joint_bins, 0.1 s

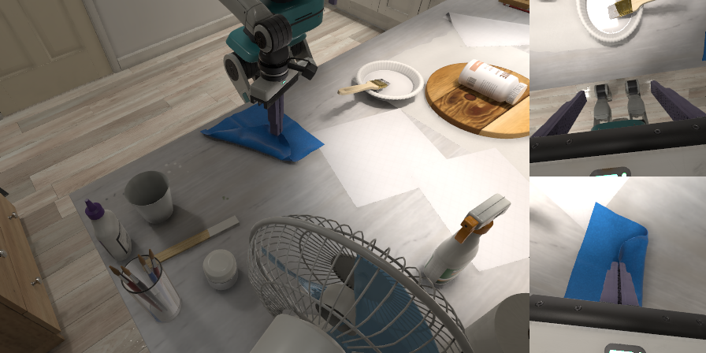R joints -48 138 24 69 -47 74 -15, 528 -446 46, 0 1 -100, 28 -96 -1, 2. L joints 116 3 -75 80 114 -109 85, 370 -40 223, 0 0 -100, 0 -100 0, 128. Torso joints 229. Camera 1054 -862 658, -52 37 -77, 61 79 -4

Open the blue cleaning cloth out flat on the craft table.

128 128 128 127 128 129 128 10 128 128 128 128 128 128 128 255 128
